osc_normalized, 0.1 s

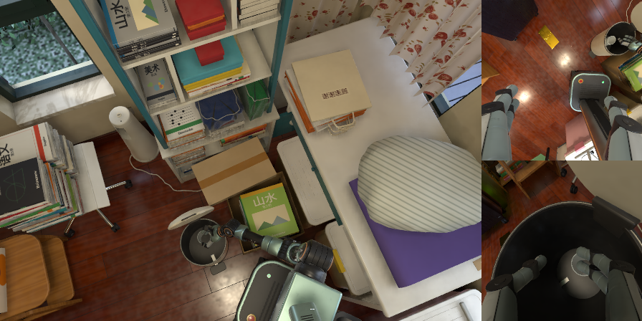R 544 -151 348, 54 40 -74, 28 -91 -29, 45, tips 0 -32 145, 12 30 146, -12 30 146. L 314 327 955, 0 0 -100, 0 -100 0, 126, tips 0 75 145, 12 -74 147, -12 -74 147. Camera 302 -88 2309, 12 -26 -96, -91 -41 0

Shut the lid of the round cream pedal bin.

[-0.029, -0.001, 0.100, -0.015, 0.032, 0.042, -0.43, 0.000, -0.044, 0.001, 0.000, 0.053, 0.001, 0.000, 0.053, 0.001, 0.000, 0.000, 0.000, 0.000, 0.000, 0.000, -1.00, 0.000, 0.000, 0.000, 0.000, 0.000, 0.000, 0.000, 0.000, 0.000]
